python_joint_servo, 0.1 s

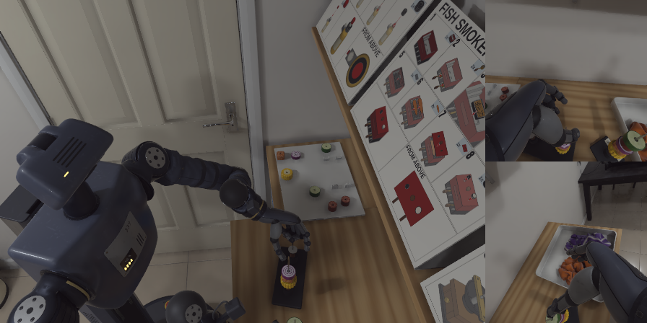R joints 95 48 -79 127 -125 96 -21, 540 -148 1176, 57 51 -64, 44 -85 -28, 96, tips 15 -12 123, 21 106 124, 4 106 125, -13 107 122, -28 104 102. L joints 39 32 -32 136 21 -103 99, 512 132 1100, 39 -51 -76, -79 -61 0, 34, tips 15 -13 124, 15 -81 126, 6 -43 74, -10 -41 65, -21 -40 59. Torso joints 738. Base. Camera 594 -372 1967, -25 65 -72, 96 28 -8
right.servo_j([1.665, 0.841, -1.379, 2.225, -2.184, 1.670, -0.359])
right.gripper.move(0.096)
right.move_thumb(0.015, -0.012, 0.123)
right.move_index(0.021, 0.106, 0.124)
right.move_middle(0.004, 0.106, 0.125)
right.move_ring(-0.013, 0.107, 0.122)
right.move_little(-0.028, 0.104, 0.102)
left.servo_j([0.681, 0.563, -0.554, 2.370, 0.366, -1.802, 1.725])
left.gripper.move(0.034)
left.move_thumb(0.015, -0.013, 0.124)
left.move_index(0.015, -0.081, 0.126)
left.move_middle(0.006, -0.043, 0.074)
left.move_ring(-0.010, -0.041, 0.065)
left.move_little(-0.021, -0.040, 0.059)
torso.move(0.738)
base.move(0.000, 0.000, 0.000)

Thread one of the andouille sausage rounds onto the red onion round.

right.servo_j([1.665, 0.839, -1.379, 2.225, -2.184, 1.671, -0.358])
left.servo_j([0.754, 0.600, -0.455, 2.318, 0.465, -1.839, 1.678])
left.gripper.move(0.035)
left.move_middle(0.007, -0.043, 0.074)
left.move_ring(-0.010, -0.040, 0.066)
left.move_little(-0.022, -0.039, 0.059)
